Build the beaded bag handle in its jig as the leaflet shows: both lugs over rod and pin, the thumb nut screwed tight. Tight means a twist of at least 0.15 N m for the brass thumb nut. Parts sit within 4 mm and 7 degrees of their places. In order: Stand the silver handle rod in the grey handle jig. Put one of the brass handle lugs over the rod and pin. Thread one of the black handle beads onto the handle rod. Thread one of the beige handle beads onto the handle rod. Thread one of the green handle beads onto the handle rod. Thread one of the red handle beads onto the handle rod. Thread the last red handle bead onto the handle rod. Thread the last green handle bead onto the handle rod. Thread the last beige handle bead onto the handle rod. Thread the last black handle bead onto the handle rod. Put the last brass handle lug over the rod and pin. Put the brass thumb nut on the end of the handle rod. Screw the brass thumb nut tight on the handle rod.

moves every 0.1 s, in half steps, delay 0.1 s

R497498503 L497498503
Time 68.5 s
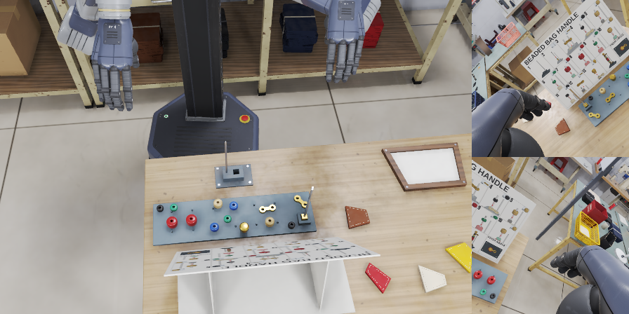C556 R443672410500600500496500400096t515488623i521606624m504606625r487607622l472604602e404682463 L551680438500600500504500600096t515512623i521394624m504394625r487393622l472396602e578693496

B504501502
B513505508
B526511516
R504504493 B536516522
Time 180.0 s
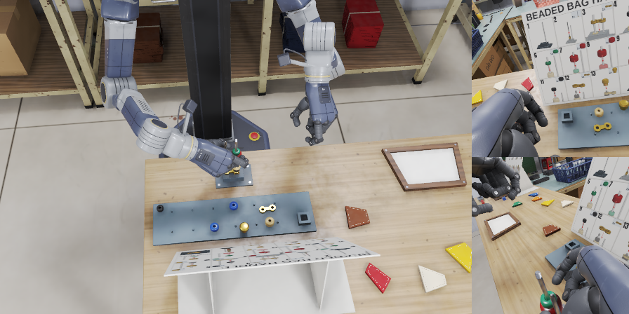C556 R498743416551566554573500431026t516518608i516575608m506544571r490541561l479539555e414740466 L538723416469594486457500590023t517480607i517427607m506456574r490460566l479461560e563737490

Rt500499499i500501500r500500502l500500502
Rt500500499m500500502r500500502l501500502
Rr500500502
Rr500500502l500500502
Rr500500502
Rr500500502l500500501
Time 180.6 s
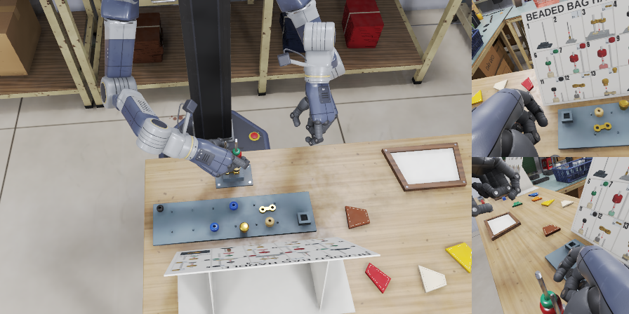C556 R498743416551567554573500431028t516517607i516576608m506544574r490541564l478539559e414740466 L538723416469594486457500590023t517480607i517427607m506456574r490460566l479461560e563737490

R496498500 L497500501t500499499
R481496487r500499501 L495510492500508500500t500497499i500502500m500500499r500500499l500500499
R464490472e483486481 L491524479500516500500t500497500m500500501r499500500l500500499
R451486465497502501500 L485536467500526500500t500498500m501500500
R442486466496504505500 L481542459499532502500m500500501l500500501
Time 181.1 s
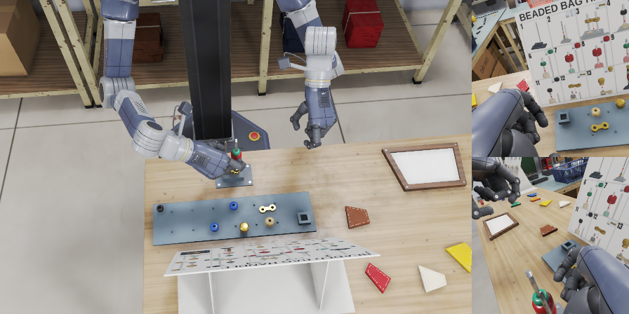C556 R493742411551567554572500431028t516517607i516576608m506544574r490540566l478539559e411738463 L537726413468594488465499594020t517477606i517428607m506457574r490460566l479461559e562738491

R426482469495510509500 L480546456499534502500t500499500i500502500m500500499l500499500
R410476471491514514500 L480546456499534502500t500502500i500500501m499500500l500500501
R405472474488516515500 L482546457497534501500t500501500
R405472474489518517500 L482546455497534501500m500500501
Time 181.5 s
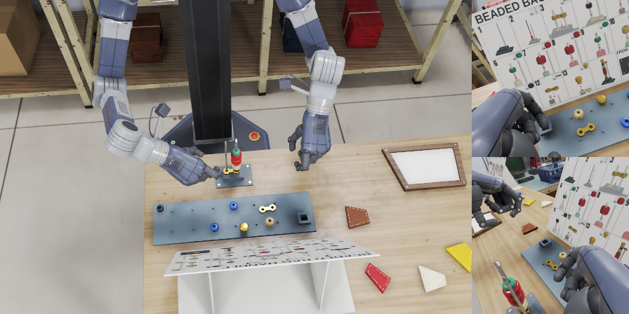C556 R476738404550573546566501425028t516517607i516576608m506544574r490540566l478539559e406736463 L533737403464593498490499599020t517477606i517429608m506457574r490460566l478461560e562737490

R405470476489518517500 L482548455499534502500e515484476
R405470476489518517500e459482496 L482548455499534504500
R405472476489516517500 L482546455499534504500l501500500
R403474475489516517500 L480544456499536502500
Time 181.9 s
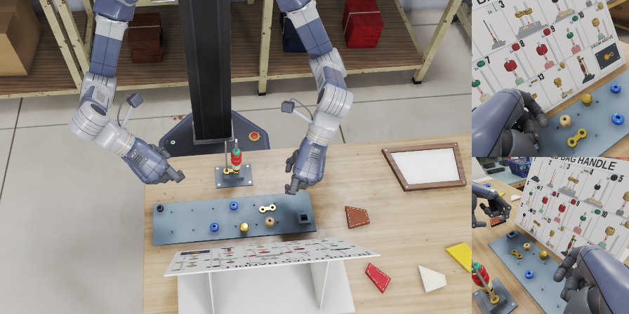C556 R456732397546583533555502417028t516517607i516576608m506544574r490540566l478539559e398733463 L529747393463593507516499599020t517478606i517429608m506457575r490460566l478461560e565733483

R401474474490518516500 L480544456497536501500
R401474474490518516500 L480544456497534501500
R405472476489516517500 L480542456497532501500
R412474478489516517500 L480538456499532502500
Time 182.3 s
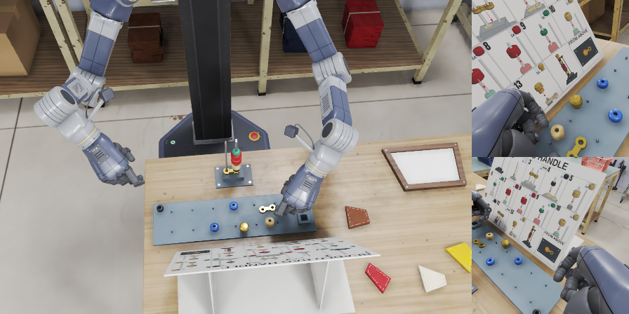C556 R434727391539590520543501410028t516517607i516576608m506544574r490540566l478539559e391729462 L525757384465592516541499591020t517478606i517429608m506457575r490460566l479461560e564727471

R432478483491512512500 L485530467499526502500
R451486488495508509500 L489520477497516501500
R475494497 L495510490498508499500
R493496502499502502500
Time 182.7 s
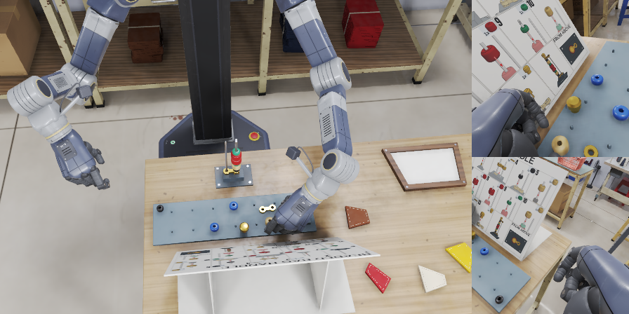C556 R420723387532594512536500407028t516517607i516576608m506544574r490540566l478539559e387727462 L522764377467592522556500583020t517478606i517429608m506456575r490460566l479461560e561722463

hold
hold
L501500503
hold
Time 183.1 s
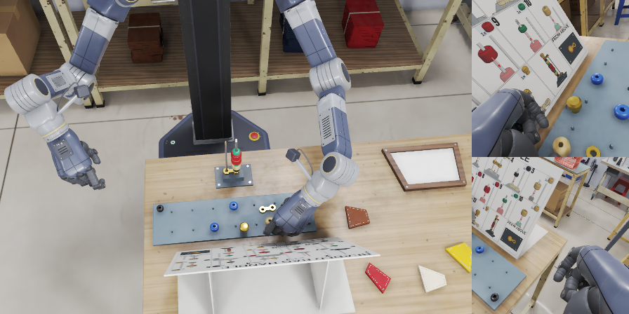C556 R420723387532594512535500406028t516517607i516576608m506544574r490540566l478539559e387727462 L522764377468592522556500583020t517478606i517429608m506456575r490460566l479461560e561722463

L501500503
R503498503
L501500503
hold
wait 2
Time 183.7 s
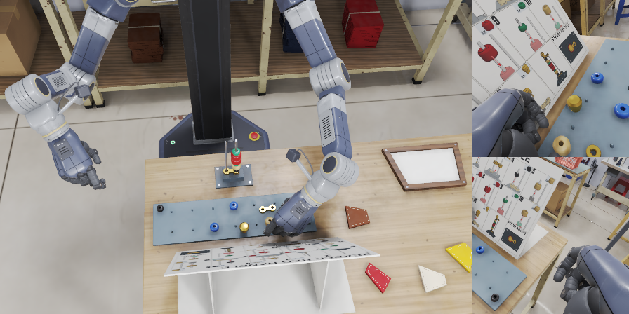C556 R420723387532594512535500406028t516517607i516576608m506544574r490540566l478539559e387727462 L522764377468592522556500583020t517478606i517429608m506457575r490460566l479461560e561722463

L495508507
L492520510499500502500
L493524508
L494520504
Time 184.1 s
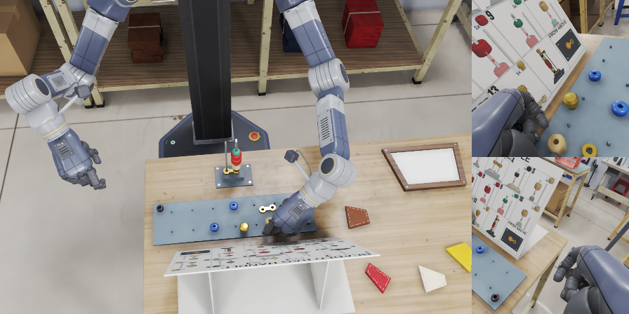C556 R420723387532594512535500406028t516517607i516576608m506544574r490540566l478539559e387727462 L521768378467592522556500583020t517478606i517429608m506456575r490460566l479461560e560724464

L497518503
L499514502
L501506503500500500500
hold
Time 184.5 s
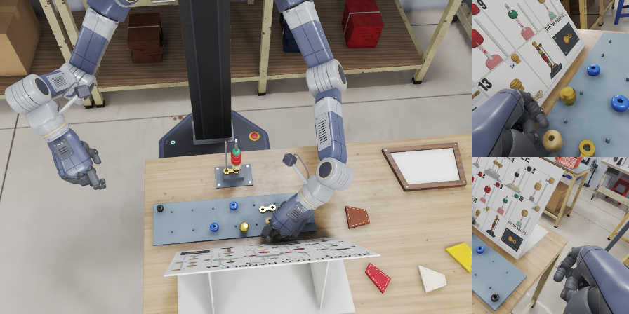C556 R420723387532594512535500406028t516517607i516576608m506544574r490540566l478539559e387727462 L520771378467592522556500583020t517478606i517429608m506456575r490460566l479461560e559724464

hold
Lt500496500i500505499
hold
L500500500t501496500i501505500
Li501505500
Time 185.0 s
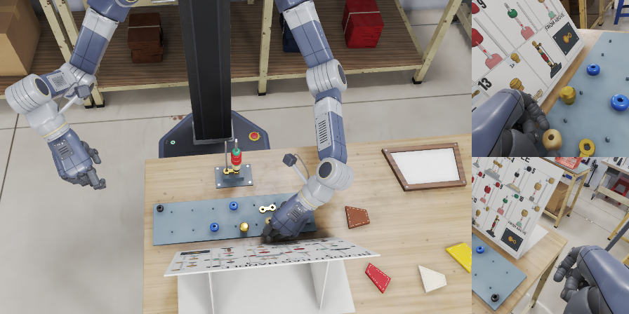C556 R420723387532594512535500406028t516517607i516576608m506544574r490540566l478539559e387727462 L520771378467592522556500583014t517474606i517433608m506457575r490460566l479461560e559724464

Lt500498500i500505500
Lt500498500i500505500
Lt500497500i501505500
Lt500500499i500501499m500500499l500500499
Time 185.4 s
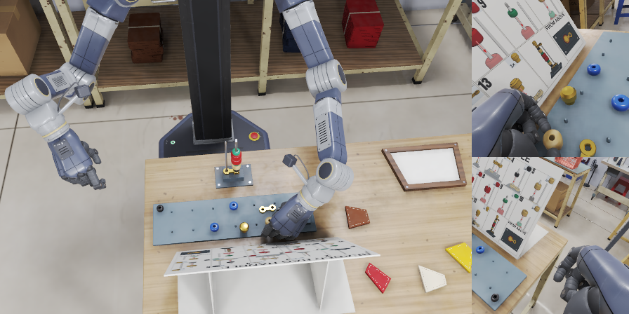C556 R420723387532594512535500406028t516517607i516576608m506544574r490540566l478539559e387727462 L520771378467592522556500583010t517472607i518438608m506457574r490460566l479461560e559724464

Lt500498499i501502498m500500497r500500497l500500498
Ll501500497
Lt500496499i500504498m500500497r500500497
Lm500500497r500500497l501500497
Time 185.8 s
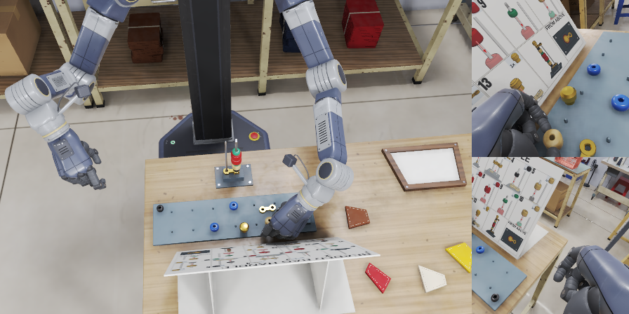C556 R420723387532594512535500406028t516517607i516576608m506544574r490540566l478539559e387727462 L520771378467592522556500583009t517471606i518437608m506457571r490460563l479461557e559724464

Lm500500497
Lm500500497r500500497l500500498
Li501505498m500500497l500499498
L499494502m500500497r500499498
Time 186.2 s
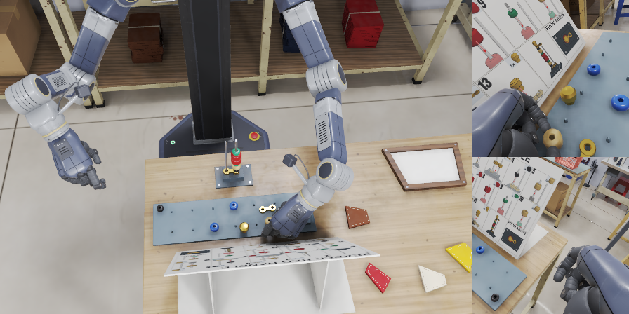C556 R420723387532594512535500406028t516517607i516576608m506544574r490540566l478539559e387727462 L520771378467592522556500583009t518471606i518437608m506456567r490460560l479461554e559724464

L498474506m500499498l500499498
L496450511
L485434529m500499499r500499499l500499499e520500514
L474428548
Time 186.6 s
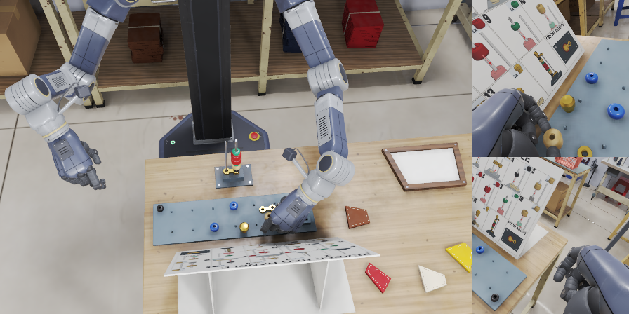C556 R420723387532594512535500406028t516517607i516576608m506544574r490540566l478539559e387727462 L519762380467592522556501583009t518470607i518437608m506455565r490459559l478459553e562724466

L466424562
L463418567r500499499
L464416568
R500500500 L464418568
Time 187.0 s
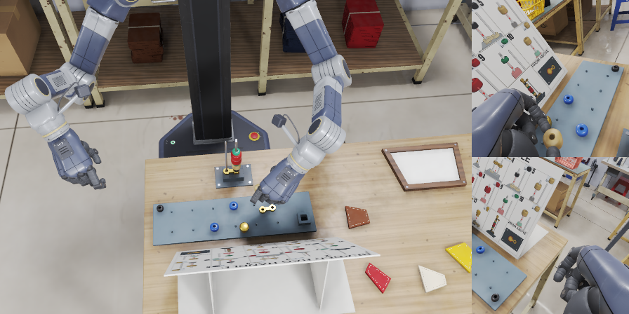C556 R420723387532594512535500406028t516517607i516576608m506544574r490540566l478539559e387727462 L511745394467592521556501583010t518470607i518437608m506455565r490458558l478459552e564728472

L462416569
L463416567e511488493
L465428562
R501498503 L467446556
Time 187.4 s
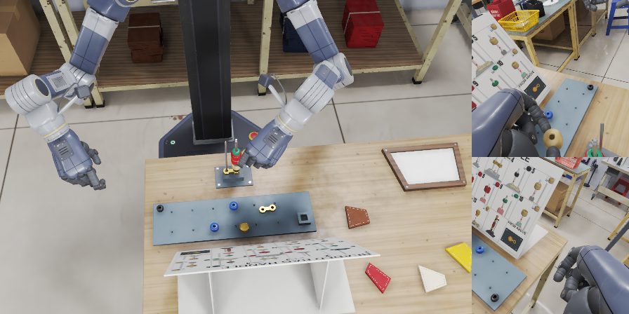C556 R420723387532594512535500406028t516517607i516576608m506544574r490540566l478539559e387727461 L503728408468592521556501583010t518470607i518437608m506455565r490458558l478459552e566727472

L472476547502502501500
L479502539
L489510524
hold
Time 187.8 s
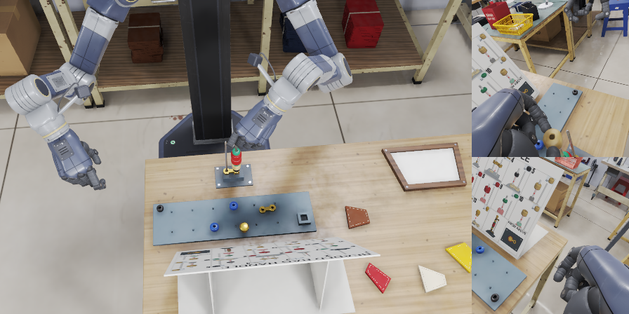C556 R420723387532594512535500406028t516517607i516576608m506544574r490540566l478539559e387727461 L498726416468592522556500583010t518470607i518437608m506455565r490458558l478459552e565729474

hold
hold
L500502500
L503506499
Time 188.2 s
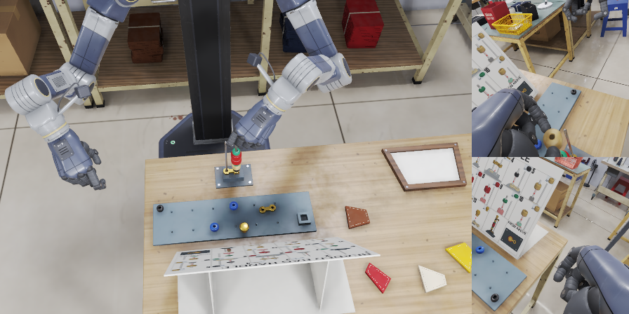C556 R420723387532594512535500406028t516517607i516576608m506544574r490540566l478539559e387727461 L498726415467592522556500583010t518470607i518437608m506455565r490458558l478459552e565729474

L503510499
L502512501
L501516503
L501522503
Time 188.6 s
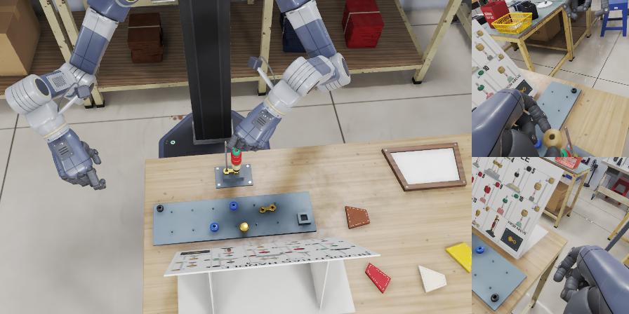C556 R420723387532594512535500406028t516517607i516576608m506544574r490540566l478539559e387727461 L499729415467592522557500582010t518470607i518437608m506455565r490458558l478459552e564730476

L499532502
L501542503
L502544501
L502536501t500498499i500504499
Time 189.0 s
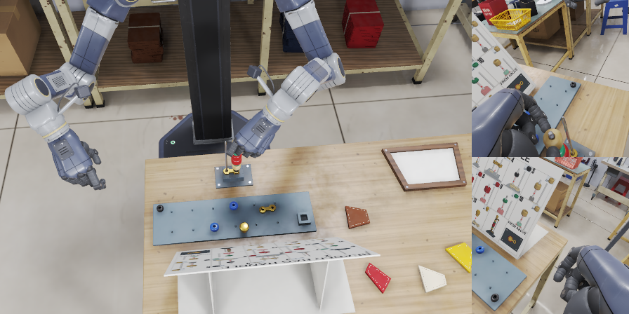C556 R420723387532594512535500406028t516517607i516576608m506544574r490540566l478539559e387727461 L499737415467592522557500582010t518470607i518437608m506455565r490458558l478459552e561734481

L502520501t500499500i500501500
L501506503t500501500i500499500
Lt500503500i500498500
Lt500504500i500497499
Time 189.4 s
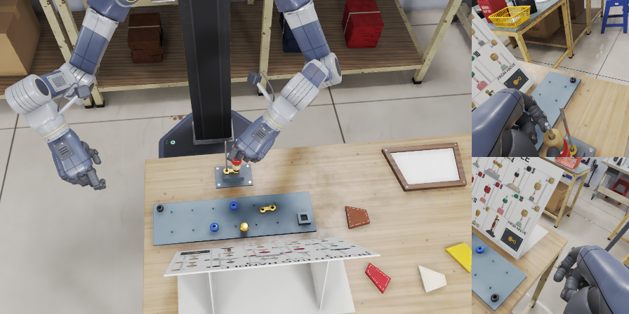C556 R420723387532594512535500406028t516517607i516576608m506544574r490540566l478539559e387727461 L499740415467592522557500582011t518472607i518436608m506455565r490458558l478459552e561736482

Lt499505500i499495500
Lt499504500i499494500m500501504r500501504l500500502
Lm500500506l501503503
Lm500500506l501502504
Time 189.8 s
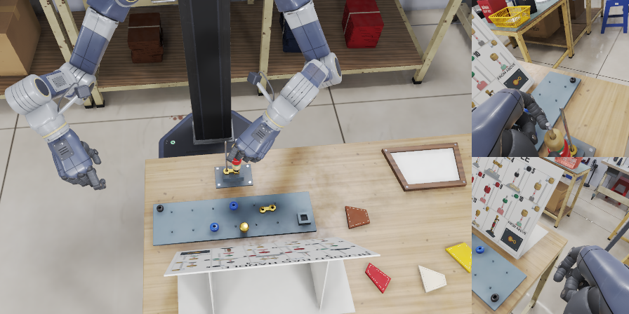C556 R420723387532594512535500406028t516517607i516576608m506544574r490540566l478539559e387727461 L499740415467592522557500582019t517477607i517430608m506456568r490459561l478460554e561736482

Lm500500505r500500502l500501502
Lm500501504r500500502l500500502
Lr500500502l500500502
Lr500500502
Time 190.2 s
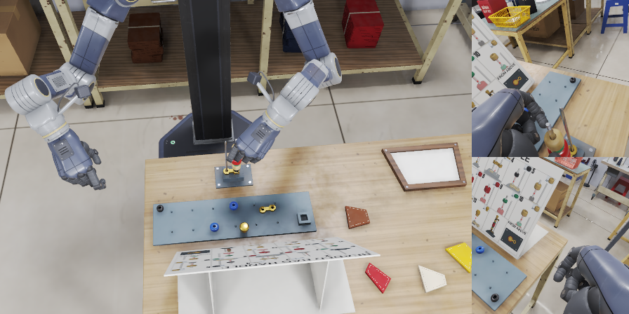C556 R420723387532594512535500406028t516517607i516576608m506544574r490540566l478539559e387727461 L499740415467592522557500582020t517477607i517429608m506457574r490459564l478461558e561736482

Lr500500502l500500502
Lr500500502
L503498499e508494495
L517490487r500501501
L534484472500498500500t500499500i500501500
L529492445499492497500t500497499i500503499m500500499r500500499
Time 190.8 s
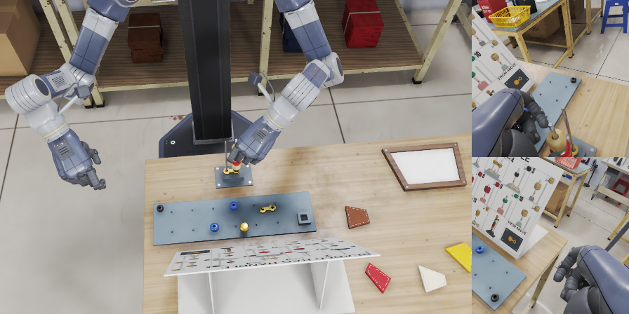C556 R420723387532594512535500406028t516517607i516576608m506544574r490540566l478539559e387727461 L501739413468592522556500583020t517477607i517429608m506457574r490460566l478461559e563733480

L510508421498484493500t500498500m500499500r499500500
L479522411496480492500t500498499m500500499r500500499l501500500
L453530419495478492500t500499500m500500501r500500501
L427536450495476490500i500502500m500501500r501500500
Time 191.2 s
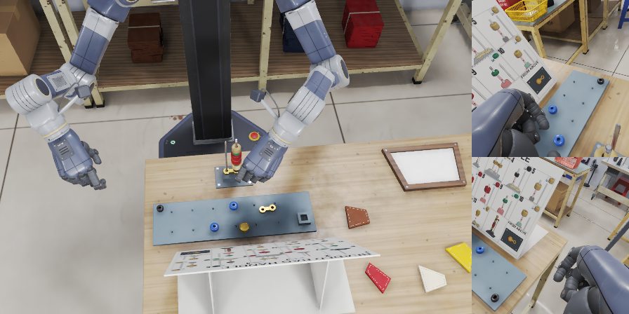C556 R420723387532594512535500406028t516517607i516576608m506544574r490540566l478539559e387727461 L501741396469593518547499589016t517475606i517432607m506456574r490460565l479461559e561728470

L410540480495476490500i500500501m500500501r500500501e460502475
L400542495495476492500i500499500e455504477
L397544496495476492500i500499500
L396544494495478492500
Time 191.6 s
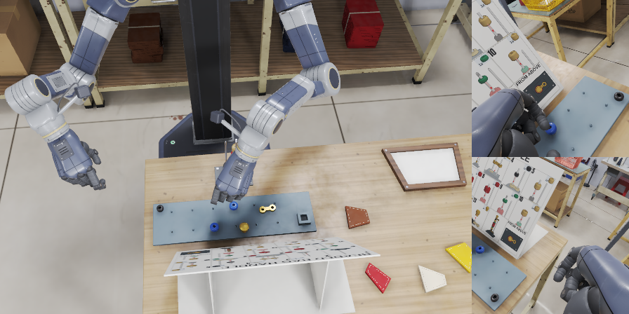C556 R420723387532594512535500406028t516517607i516576608m506544574r490540566l478539559e387727461 L482750390474596511530498595015t517474606i517432608m506457574r490460566l479461559e551728464

L394542493496478492500
L396542498496478492500
L404540501495480492500
L423530501496484494500e438484477
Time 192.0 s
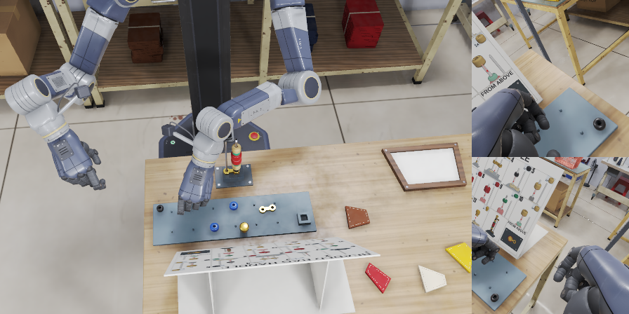C556 R420723387532594512535500406028t516517607i516576608m506544574r490540566l478539559e387727461 L459760388479598505515498599015t517474606i517431608m506456574r490460566l479461559e534727457

L445520503497488497500e455484483
L473510503
hold
hold
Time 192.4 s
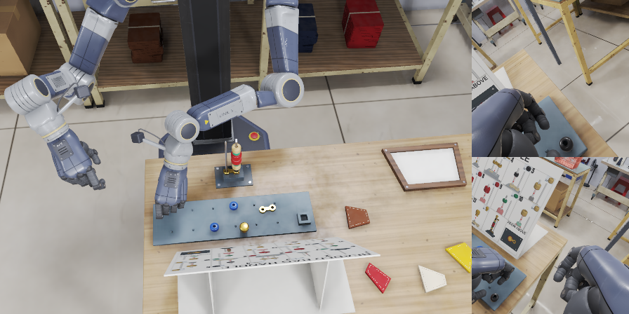C556 R420723387532594512535500406028t516517607i516576608m506544574r490540566l478539559e387727461 L449764388481598502508499600015t517474606i517431608m506456574r490460566l479461559e528725455

hold
L495516502
L490532505498500499500
L492534505
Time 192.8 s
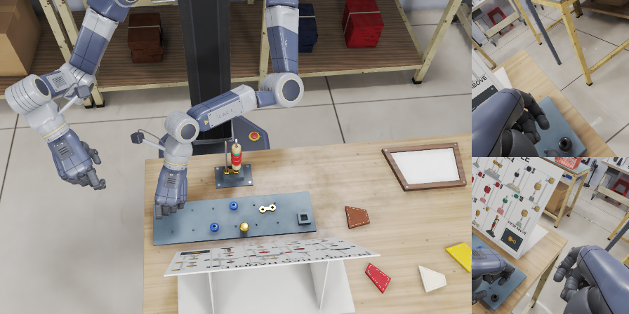C556 R420723387532594512535500406028t516517607i516576608m506544574r490540566l478539559e387727461 L449767388481598502508500600015t517474606i517431608m506456574r490460566l479461559e527725455

L497528503
hold
L501502503
hold
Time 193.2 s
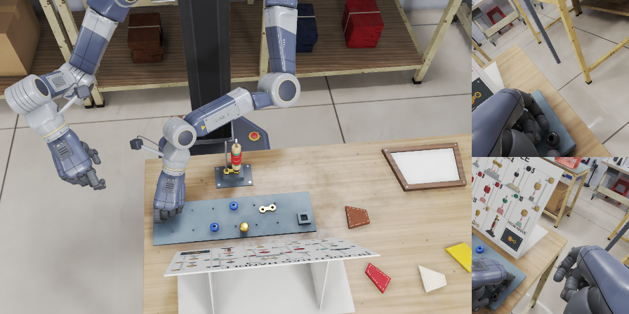C556 R420723387532594512535500406028t516517607i516576608m506544574r490540566l478539559e387727461 L448772388482598501508500600015t517474606i517431608m506456574r490460566l479461559e526726456

Lt501495500i501505500
hold
Li501505500
Li500505500
Lt500499500i500505500
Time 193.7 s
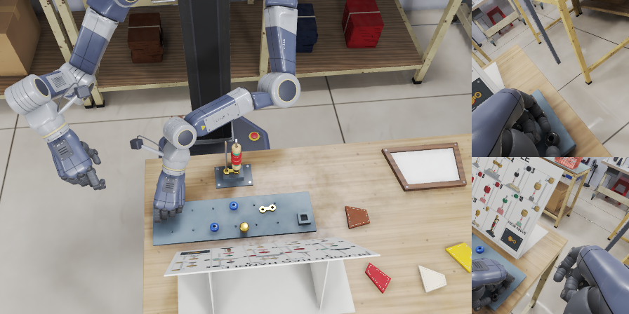C556 R420723387532594512535500406028t516517607i516576608m506544574r490540566l478539559e387727461 L448772388482598501508500600008t517470606i518437608m506456574r490460566l479461559e526726456

Lt500499500i500505500
Lt500497500i500501500
Lt500499499i500501499m500500499r500500499
L501500503t500498498i500503498m500500497r500500497l500500498
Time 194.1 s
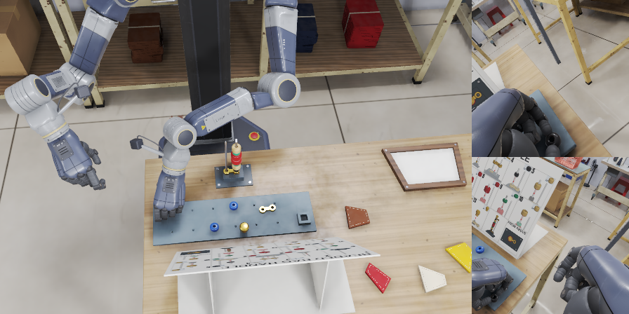C556 R420723387532594512535500406028t516517607i516576608m506544574r490540566l478539559e387727461 L448771388481598501508500600006t517469607i518440608m506456574r490460566l479461559e526726456

Li501503498
Lt501497499i501505499m500500497r500500497l501500497
Lm500500497r500500497
Lt500497499m500500497r500500497l501500498
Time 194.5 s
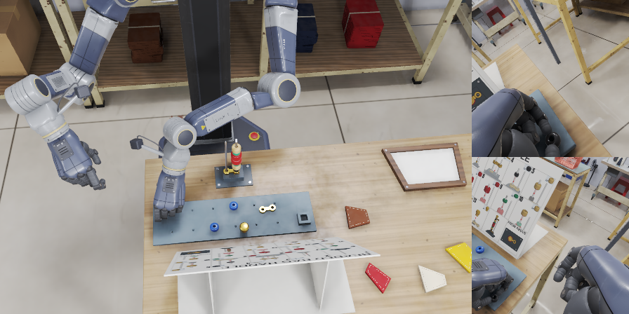C556 R420723387532594512535500406028t516517607i516576608m506544574r490540566l478539559e387727461 L448772388481598501508500600005t518468606i518440608m506456571r490460563l479461557e527726456

Li501505497m500500497r500500497l500500498
Lm500500497l500500498
L501488503m500500497r500499498l500499498
L506464502
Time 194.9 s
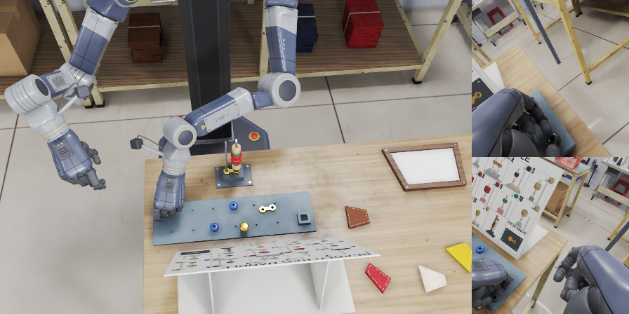C556 R420723387532594512535500406028t516517607i516576608m506544574r490540566l478539559e387727461 L448771388482598501508500600005t518468607i518440608m506456567r490460560l479461554e526726456

L518440509499498502500m500499498r500499499l500499499
L539430523
L558426534500500500500r499499499l500499499e547504506
L567422537e550502508
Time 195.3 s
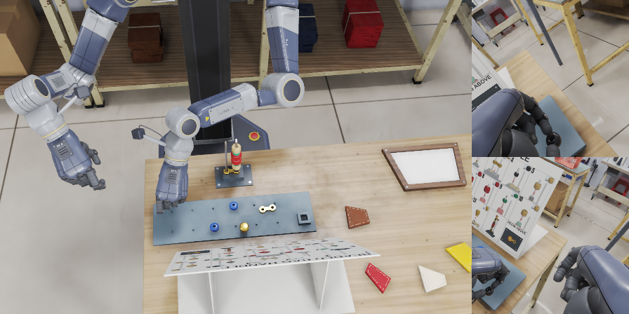C556 R420723387532594512535500406028t516517607i516576608m506544574r490540566l478539559e387727461 L453759391481598501507501600006t518468607i518440608m506455565r490459559l479460553e533727457

L571420539e548502509
L575418540e546500508
L578420542
L580426544
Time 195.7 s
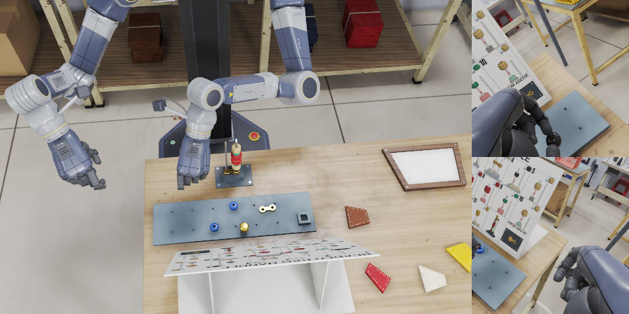C556 R420723387532594512535500406028t516517607i516576608m506544574r490540566l478539559e387727461 L468741399481598500507501600006t518468607i518440608m506455565r490459558l478459552e543727460

L583436547
L588442545
L584450544e544500518
L577462541e539500521
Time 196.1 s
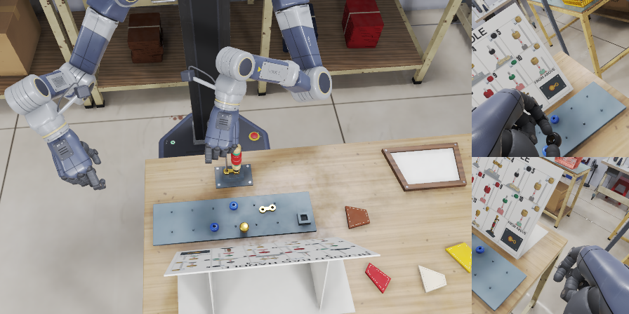C556 R420723387532594512535500406028t516517607i516576608m506544574r490540566l478539559e387727461 L486728409481598500507501600006t518468607i518440608m506455565r490459558l478459552e552728464

L562482534e530508528
L548504526e520518537
L532512518e514518533
L514508509
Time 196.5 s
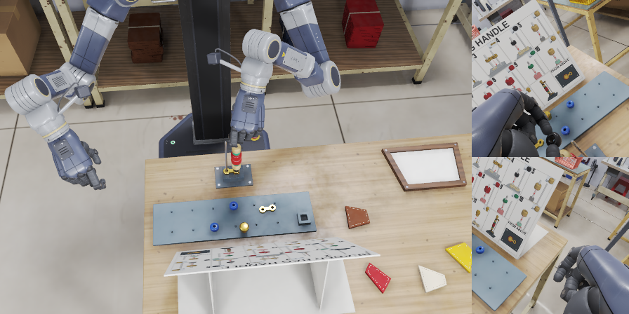C556 R420723387532594512535500406028t516517607i516576608m506544574r490540566l478539559e387727461 L498726415481598501507501600006t518468607i518440608m506455565r490459558l478459552e557731472

hold
hold
hold
L500502500
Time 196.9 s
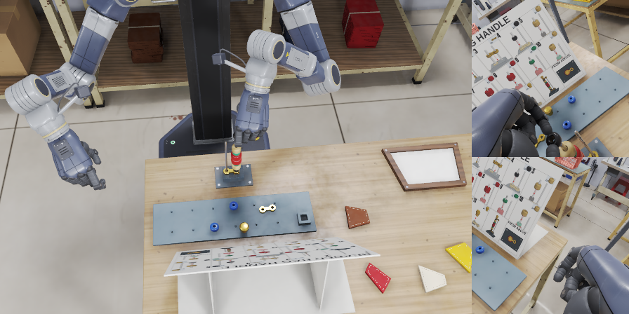C556 R420723387532594512535500406028t516517607i516576608m506544574r490540566l478539559e387727461 L499726416481598501507500600006t518468607i518440608m506455565r490459558l478459552e557731472

L500506500
L502510501
L502512501
L501516503
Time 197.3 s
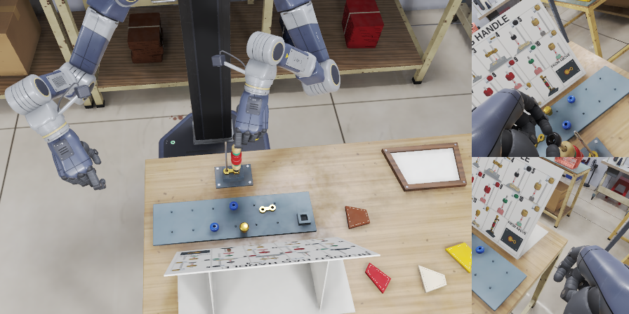C556 R420723387532594512535500406028t516517607i516576608m506544574r490540566l478539559e387727461 L499728415481598501507500600006t518468607i518440608m506455565r490459558l478459552e557733474

L500520504
L501528503499500502500
L502534501500500504500i500503499r500499499
L502522501t500499499i500501499r500499500
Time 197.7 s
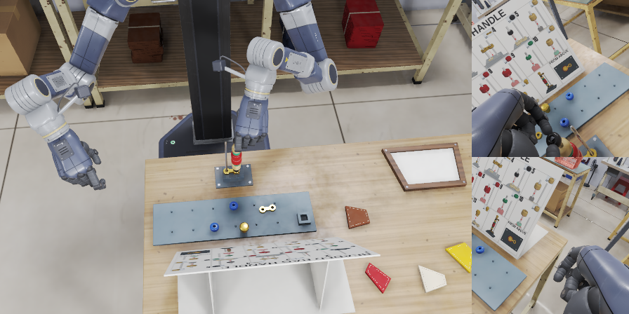C556 R420723387532594512535500406028t516517607i516576608m506544574r490540566l478539559e387727461 L499733415480598501507500600006t518468607i518440608m506455565r490458558l478459552e556737480

L501508503t500501500i500499500r500501500
Lt500503500i500498500r500501500
Lt500504500i500496500
Lt499506501i499493500m500500502r500500501l500500501
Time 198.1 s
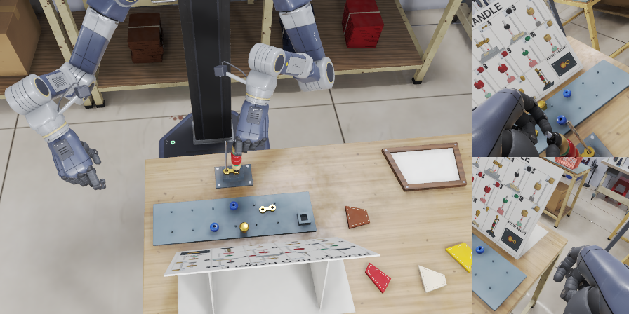C556 R420723387532594512535500406028t516517607i516576608m506544574r490540566l478539559e387727461 L499736415479598502507500600008t518470607i518439608m506455565r490459558l478459552e555737481

Lt499504500i499494500m500501505r500501504
Lm500500506l501503503
Lm500500506l501502505
Lm500500505r500500502
